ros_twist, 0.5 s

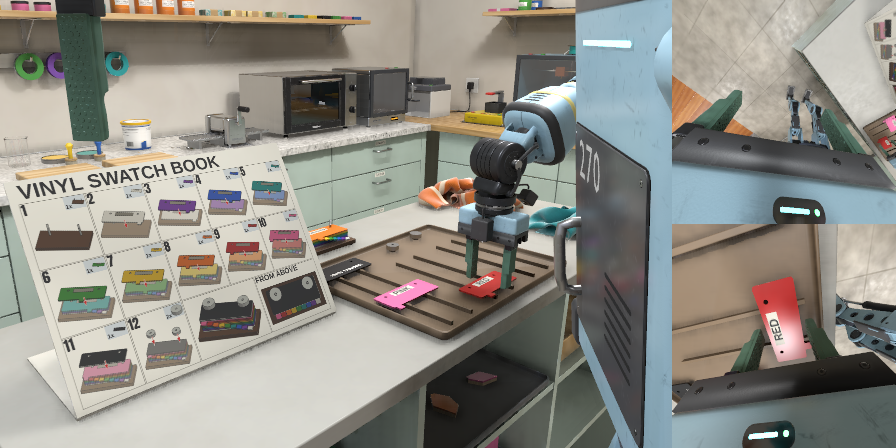R 146 -422 31, 0 0 -100, -83 56 0, 58. L 451 300 385, 0 0 -100, 0 -100 0, 110. Base. Camera 230 570 434, 18 -94 -30, -98 -19 0

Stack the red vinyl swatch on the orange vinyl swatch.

right_twist: {linear: {x: 0.000, y: 0.000, z: -0.014}, angular: {x: 0.00, y: 0.00, z: 0.00}}
right_gripper: {position: 0.058}
left_twist: {linear: {x: 0.000, y: 0.000, z: 0.000}, angular: {x: 0.00, y: 0.00, z: 0.00}}
left_gripper: {position: 0.110}
cmd_vel: {linear: {x: 0.000, y: 0.000}, angular: {z: 0.000}}
